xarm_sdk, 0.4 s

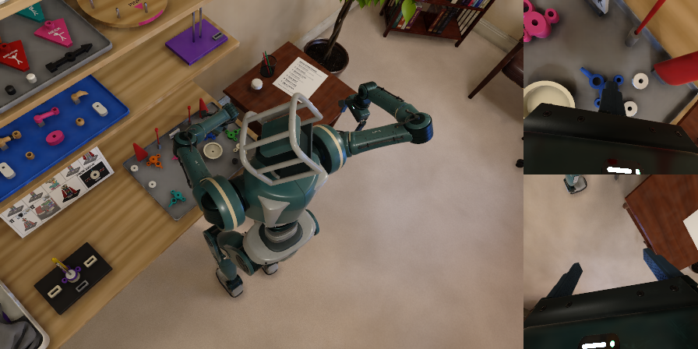R 169 -517 226, 0 0 -100, 99 -17 0, 110. L 516 -14 35, 30 30 -90, 71 -71 0, 0. Base. Camera -331 508 1553, 31 -36 -88, -54 -83 15
right.set_servo_cartesian([168.7, -517.5, 226.1, 179.8, 0.0, 80.1])
right.set_gripper_position(850)
left.set_servo_cartesian([515.8, -14.4, 34.6, 180.0, -25.5, 44.9])
left.set_gripper_position(0)
base.move(0.0, 0.0, 0.0)

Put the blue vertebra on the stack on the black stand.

right.set_servo_cartesian([168.9, -517.5, 226.1, 179.9, 0.0, 80.1])
left.set_servo_cartesian([514.9, -13.7, 50.8, 179.7, -23.8, 47.8])
left.set_gripper_position(162)
base.move(0.1, -0.2, 0.0)
